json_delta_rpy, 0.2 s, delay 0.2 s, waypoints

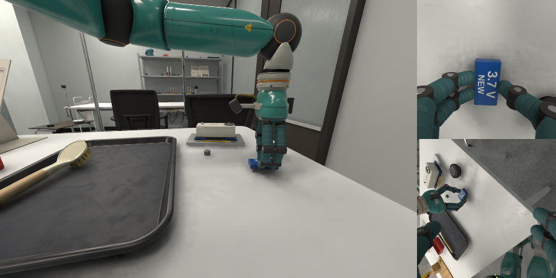R 437 -257 960, 23 60 -77, -27 -72 -64, 109, tips 0 -64 145, 12 63 146, -12 62 147. L 515 39 776, 0 0 -100, 95 33 0, 25, tips 0 21 145, 12 -21 146, -12 -21 146. Base. Head 22 17. Camera 177 36 918, 88 36 -29, 38 -92 0

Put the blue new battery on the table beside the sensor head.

{"right": {"position": {"x": -0.2, "y": -0.2, "z": 0.2}, "thumb": {"thumb_x": 0.0, "thumb_y": 0.3, "thumb_z": 0.0}, "index": {"index_x": 0.0, "index_y": -0.1, "index_z": 0.4}, "middle": {"middle_x": 0.0, "middle_y": -0.6, "middle_z": -0.1}}, "left": {"position": {"x": -1.0, "y": -0.2, "z": -2.6}, "rotation": {"roll": -0.1, "pitch": -0.1, "yaw": 0.0}, "grip": 0.09, "thumb": {"thumb_x": 0.0, "thumb_y": -6.9, "thumb_z": -2.3}, "index": {"index_x": 0.0, "index_y": 6.0, "index_z": -1.0}, "middle": {"middle_x": 0.0, "middle_y": 5.5, "middle_z": -1.6}}, "head": {"pan": 0.2, "tilt": -0.1}}
